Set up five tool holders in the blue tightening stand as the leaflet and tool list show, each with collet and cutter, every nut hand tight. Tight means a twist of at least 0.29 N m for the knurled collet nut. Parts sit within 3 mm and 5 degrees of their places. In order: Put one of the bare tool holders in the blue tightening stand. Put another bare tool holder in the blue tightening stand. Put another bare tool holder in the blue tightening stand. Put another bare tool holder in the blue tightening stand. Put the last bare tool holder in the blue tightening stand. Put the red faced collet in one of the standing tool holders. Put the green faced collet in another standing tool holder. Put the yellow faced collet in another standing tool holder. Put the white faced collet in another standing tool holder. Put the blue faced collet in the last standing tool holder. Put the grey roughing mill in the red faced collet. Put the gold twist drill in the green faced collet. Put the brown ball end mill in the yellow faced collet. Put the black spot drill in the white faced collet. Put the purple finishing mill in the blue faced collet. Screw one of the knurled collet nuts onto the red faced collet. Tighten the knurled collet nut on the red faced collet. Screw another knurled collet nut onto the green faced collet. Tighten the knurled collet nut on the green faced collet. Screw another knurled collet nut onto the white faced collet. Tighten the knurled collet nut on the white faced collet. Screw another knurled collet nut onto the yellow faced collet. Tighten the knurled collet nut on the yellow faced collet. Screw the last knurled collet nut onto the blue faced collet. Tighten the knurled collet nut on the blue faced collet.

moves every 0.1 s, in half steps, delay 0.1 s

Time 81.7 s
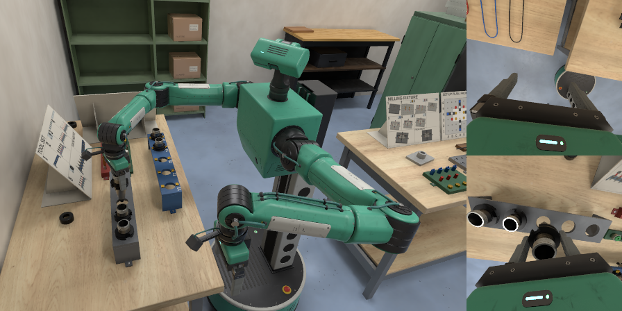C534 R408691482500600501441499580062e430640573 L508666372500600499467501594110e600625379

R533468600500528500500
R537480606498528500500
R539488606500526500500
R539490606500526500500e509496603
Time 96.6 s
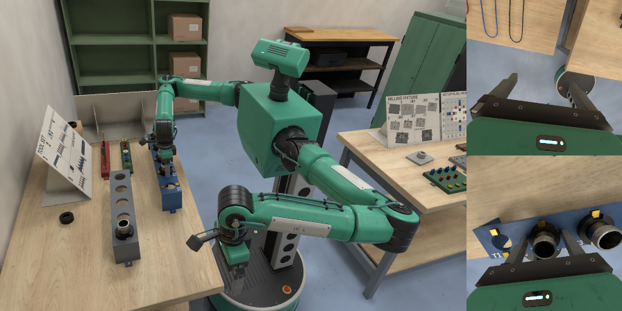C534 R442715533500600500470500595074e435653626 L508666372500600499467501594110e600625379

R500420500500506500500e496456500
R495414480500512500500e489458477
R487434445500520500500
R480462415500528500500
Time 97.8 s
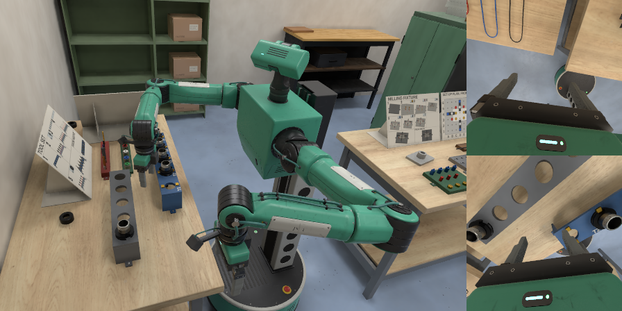C534 R431694488500600500518499598074e429642581 L508666372500600499467501594110e599626379

R475498393498530502500
R475498395498530502500
R475496395498530502500
R475500399498530502500
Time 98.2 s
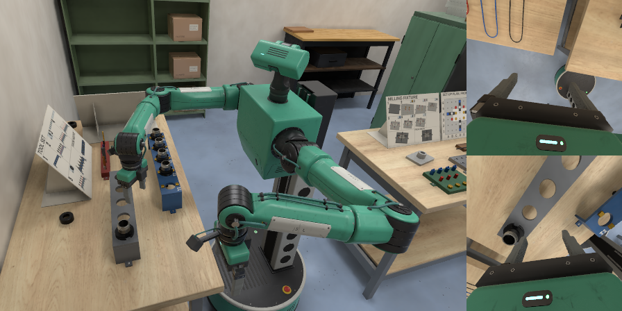C534 R426693464501600501539499592074e434641557 L508666372500600499467501594110e600626379

R477510405498528502500
R484522429500522502500
R492532464500516504500
R495532490498510504500
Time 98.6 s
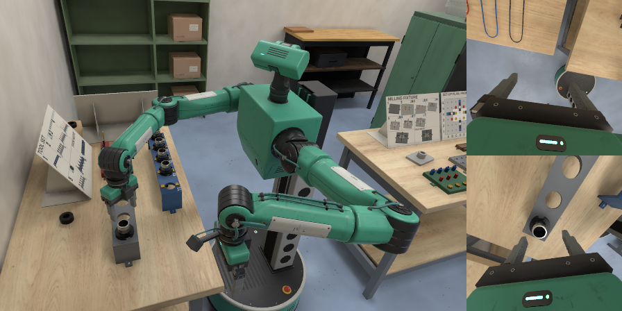C534 R421695444501600501556499583074e446642534 L508666372500600499467501594110e600626379

R496522502
R500512504
R502506502
R502502502
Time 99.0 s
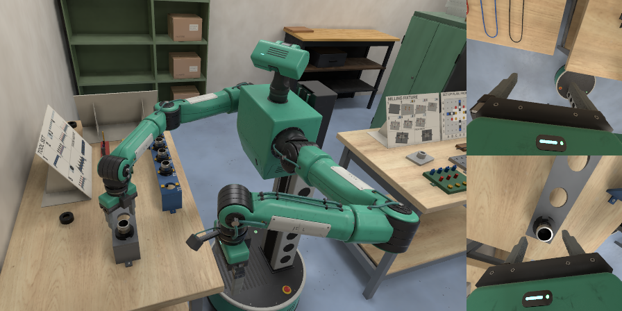C534 R420700443500600500560500580074e447645532 L508666372500600499467501594110e599625379

hold
hold
hold
hold
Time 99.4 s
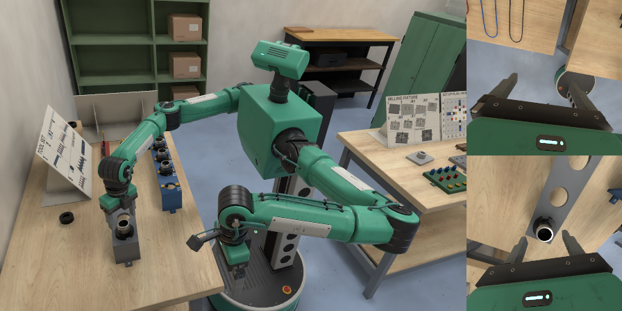C534 R420701442500600500560500580074e447645532 L508666372500600499467501594110e600626379

R502498504
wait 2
R502508504
R502518504
R502536502
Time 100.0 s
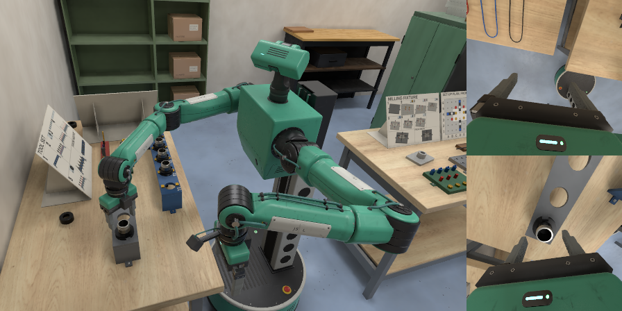C534 R420702443500600500560500580074e447646533 L508666372500600499467501594110e600626379

R502548502
R504550504500500498500
R502538504
R502526502
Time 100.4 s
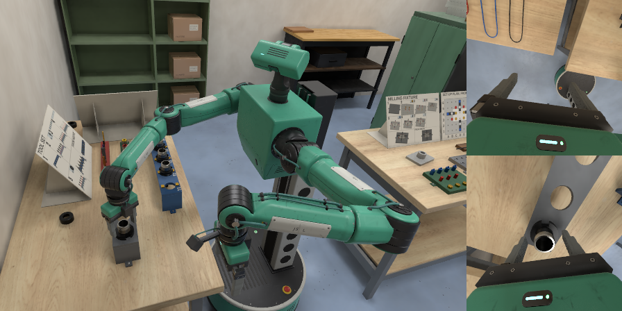C534 R420711443500600500560500580074e448651532 L508666372500600499467501594110e600626379

R504514502
R504506504
R502500504
hold
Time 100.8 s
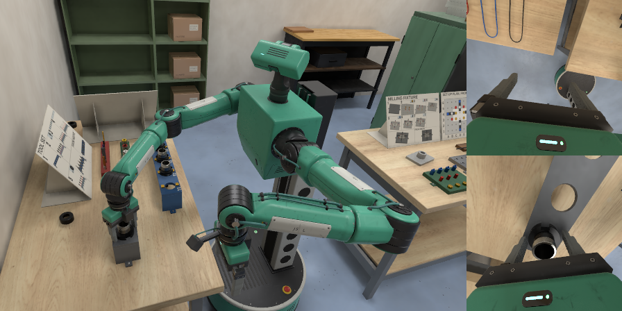C534 R420715443501600500560499580074e448653532 L508666372500600499467501594110e600626379

R502498502500500500460
R502498502500500500460
R502498504500500500460
R502498504500500500490
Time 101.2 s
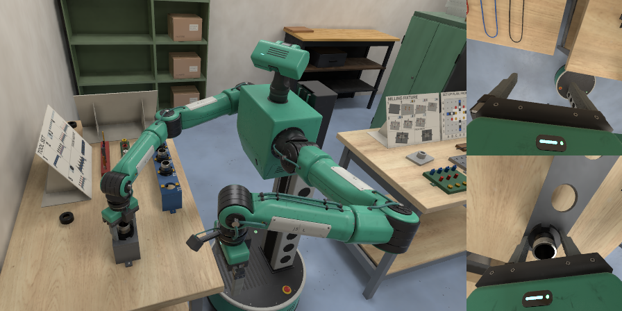C534 R420716443501600500560499580063e448653532 L508666372500600499467501594110e600626379

R502498504500500500490
R502498504500500500490
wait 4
R502480504500494500500
R502458504500488500500
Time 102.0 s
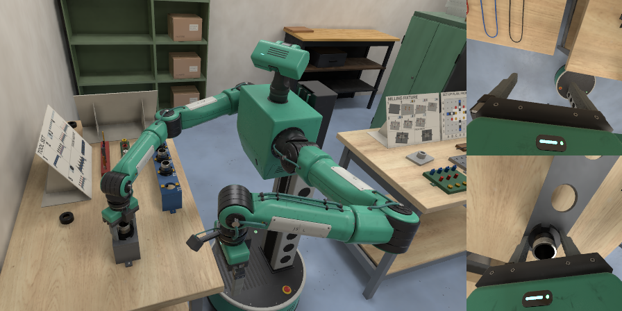C534 R420716443501600500559499581062e448653532 L508666372500600499467501594110e600626379

R502420502498478502500
R502392504498468502500
R504372508498462500500
R507378516500462500500
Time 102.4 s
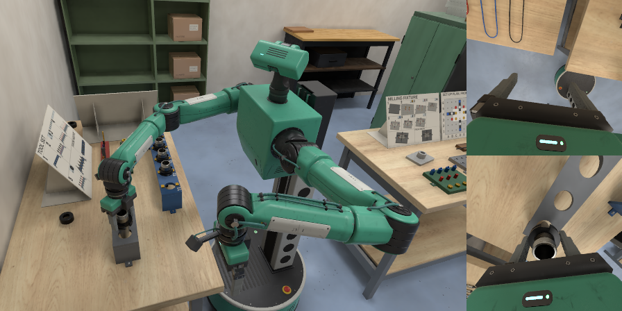C534 R420700443500600500543500590062e447646533 L507666372500600499467501594110e600626379

R522412549500462500500
R536448584498462500500
R541474606498462500500
R545484608500462500500
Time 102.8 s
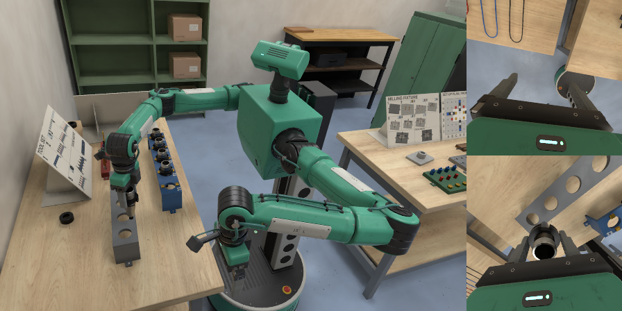C534 R426685455500600500516500599062e440637545 L508666372500600499467501594110e600626379

R547488606500462500500
R549490605500464500500
R547490604500464498500
R547490606500462498500
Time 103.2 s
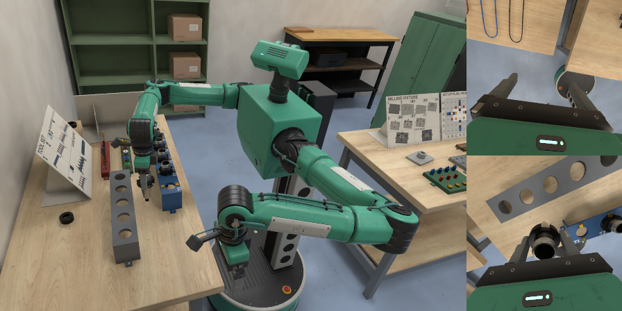C534 R435684477500600500488500599062e431637568 L508666372500600499467501594110e600626379

R547490608500462500500
R547492606500462500500e494498588
R545498600502464500500e498502582
R540508590502466500500e500510576
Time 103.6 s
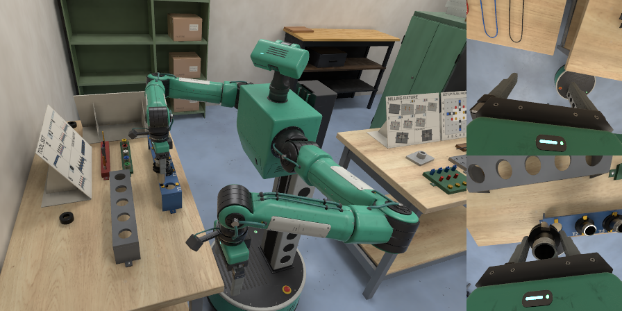C534 R445684499500600500460500592062e429637588 L507666372500600499467501594110e600626379

R527522559500474498500e501520550
R513526529500482498500e501518524
R506524508e500516504
R502510502e500506498
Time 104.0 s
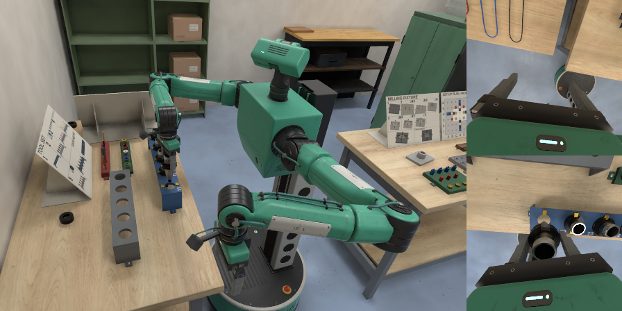C534 R450690510501600500445500583062e429641600 L508666372500600499467501594110e600626379

R502500502
R502496504
hold
hold
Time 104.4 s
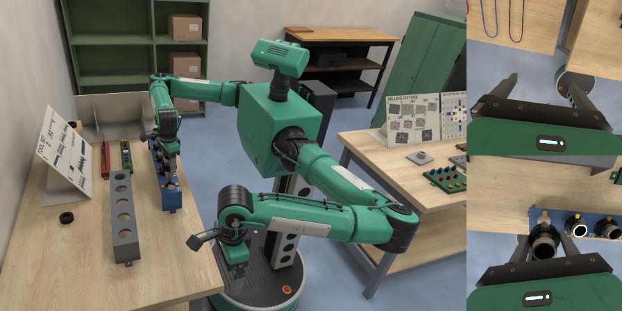C534 R449692510501600500445500583062e429642600 L508666372500600499467501594110e600626379

hold
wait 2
R504504502
R504518502498498502500
R504542500
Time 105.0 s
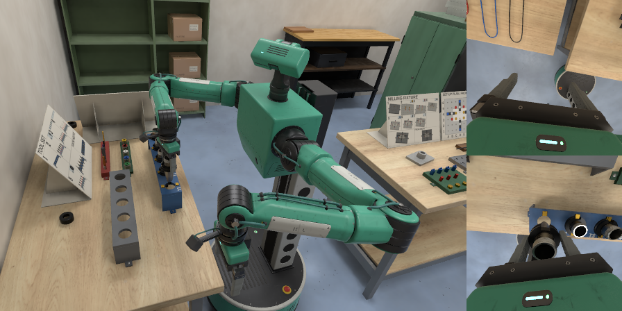C534 R449693510500600500445500584062e429642600 L508666372500600499467501594110e600626379

R502558500
R502566502
R502560502
R502544502
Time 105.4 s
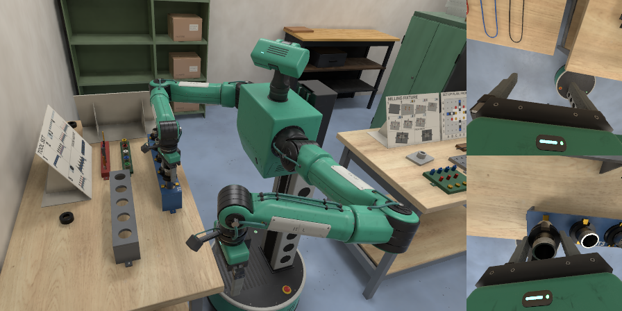C534 R449706509500600500444500583062e429650600 L507666372500600499467501594110e600626379

R504526502
R502514502
R502508502
R502502502
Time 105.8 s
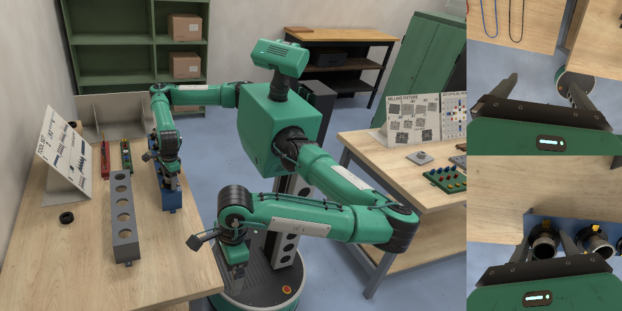C534 R450714509500600500444500583062e429654600 L508666372500600499467501594110e600626379

hold
R502492500
hold
R502498500498500500511
hold
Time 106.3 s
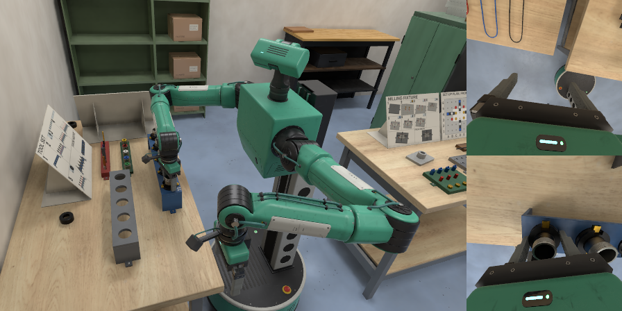C534 R449716510500600500444500583062e429655600 L507666372500600499467501594110e600626379

hold
hold
R502498504
R502484504
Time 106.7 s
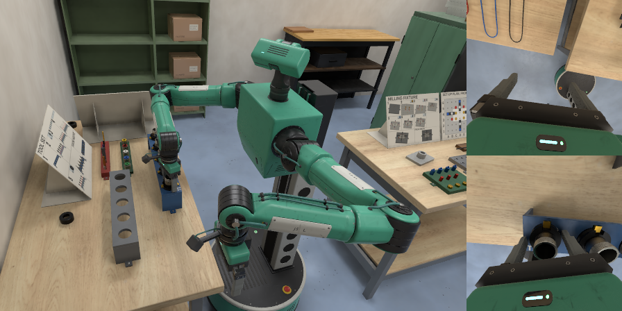C534 R450716509500600500444500583073e429655600 L508666372500600499467501594110e600626379

R502464504
R500436504
R498416508500502500500
R479426529500504500500
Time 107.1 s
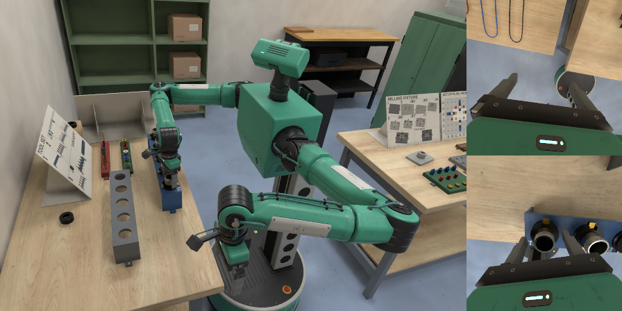C534 R450708509500600499444500583073e429652600 L508666372500600499467501594110e600626379

R459450556500508500469
R444480575500508500500e514486581
R438502583500508500500e520496587
R434514585502508500500e522502581
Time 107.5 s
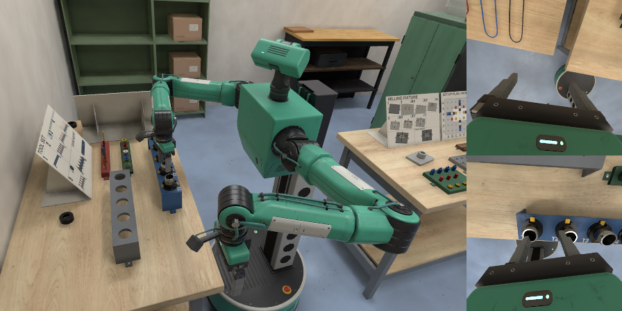C534 R442697519500600499448501586050e431645612 L508666372500600499467501594110e600625379

R436516585502508500500e526502581
R436514583500508500500
R436512583500508502500
R436516585500510500500
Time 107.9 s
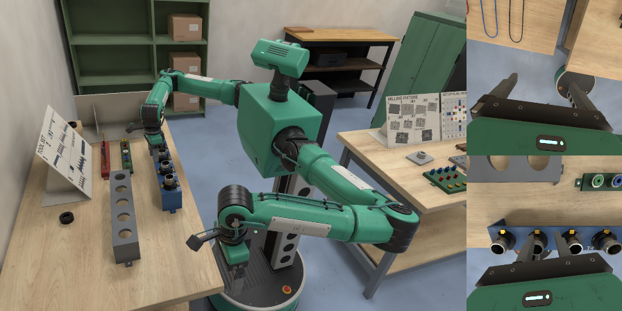C534 R428700537500600499453501589042e436646630 L508666372500600499467501594110e600625379

R436514585500510500500
R436514585500508500500
R436514585502508502500
R436514583502508502500
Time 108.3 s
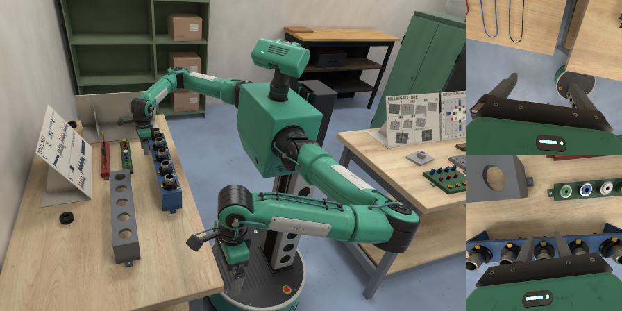C534 R413704555500600499459501591042e443647644 L508666372500600499467501594110e600626379

R436514583500508500500
R436512583500508500500e522496531
R436512583500508502500
R434514583500508502500
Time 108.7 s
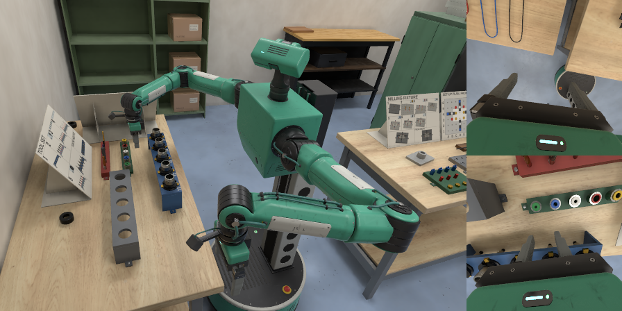C534 R399707573500600499465501594042e449648652 L508666372500600499467501594110e600626379

R436516583500510500500
R436518583500510500500
R438522581502508502500
R451540564502506502500
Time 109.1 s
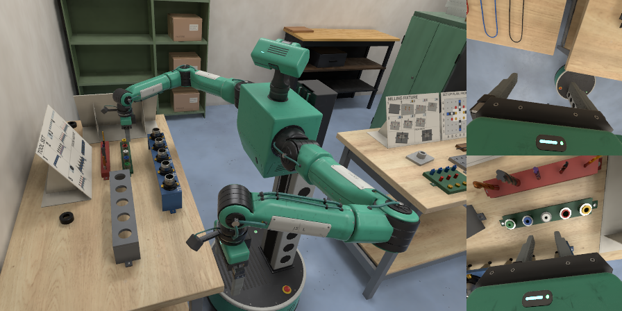C534 R385711591501600499472501596042e452648655 L508666372500600499467501594110e599626379

R466558544500506500500
R483556525500506500500
R496542510
R500524500500502502500
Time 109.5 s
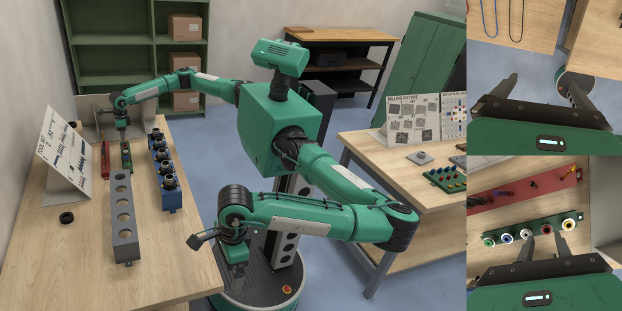C534 R377721601501600499476501597042e452652655 L507666372500600499467501594110e600626379

R502512500
R502506500
hold
hold
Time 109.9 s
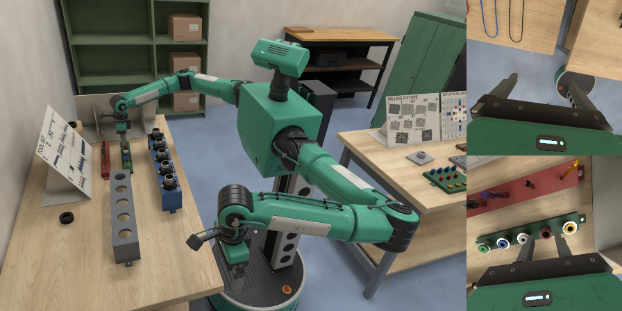C534 R377725601500600500477500597042e452653654 L508666372500600499467501594110e600626379

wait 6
R502500500
hold
R502498500
hold
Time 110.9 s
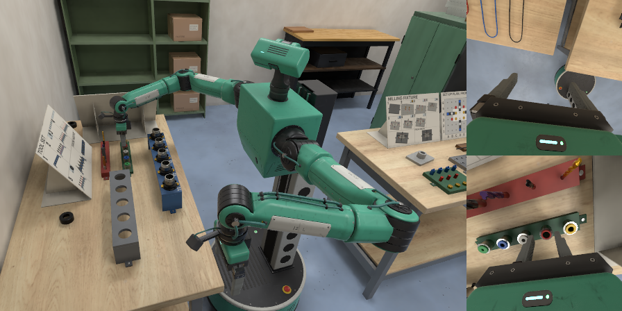C534 R377726601500600499477500597042e452654654 L508666372500600499467501594110e600626379

hold
R502504504
R504512508502500500500
R504520508
R504522504e498504496
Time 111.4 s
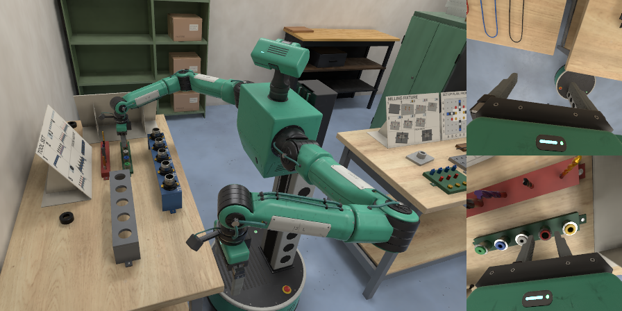C534 R377727602500600500477500597042e452654654 L508666372500600499467501594110e600626379

R504518502e494500494
R502512500
hold
hold
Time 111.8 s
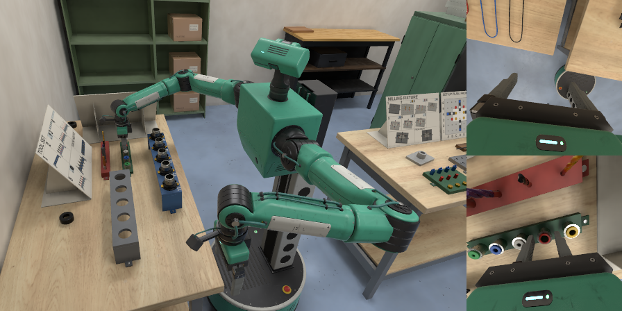C534 R377731602500600500477500597042e452654654 L508666372500600499467501594110e599626379

R502498502500500500460
R502498502500500500460
R502498502500500500468
hold
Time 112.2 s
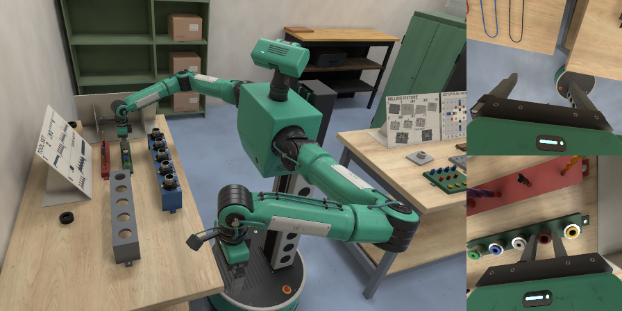C534 R377731602500600500477500597031e452654654 L508666372500600499467501594110e600626379

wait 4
R502482500
R502462498
R508432490
R519412479500498502500
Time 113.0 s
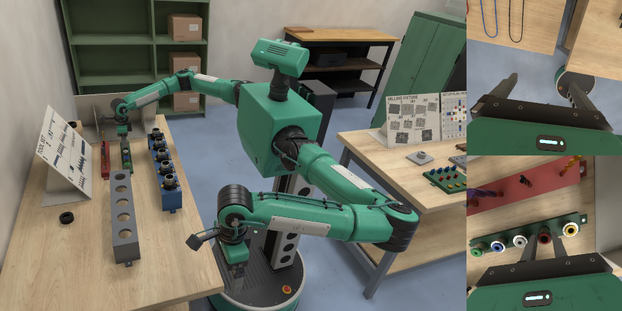C534 R377728602500600501477499597031e452653655 L507666372500600499467501594110e600626379

R536418458
R553438437500498500500
R562456421
R566468417498498498500
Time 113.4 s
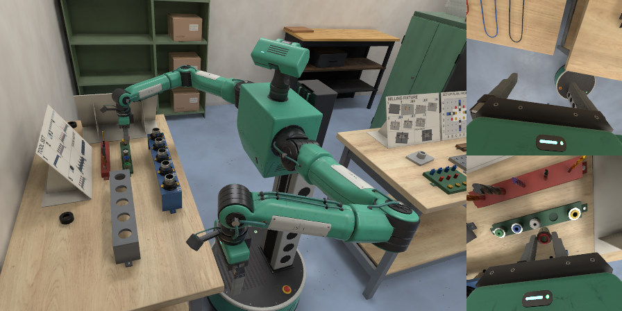C534 R384712593499600501476499597031e453649656 L508666372500600499467501594110e600626379

R568472415498496498500e483488481
R570472415
R570472415500498500500
R568472417
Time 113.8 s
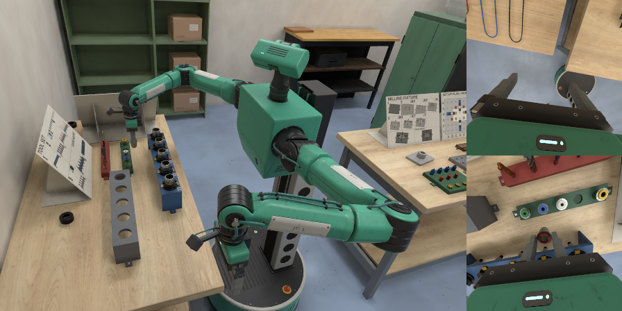C534 R398706575499600500474500596031e450647653 L508666372500600499467501594110e599626379

R568472417500498500500
R566472417
R568474417500498498500
R568474417498496498500
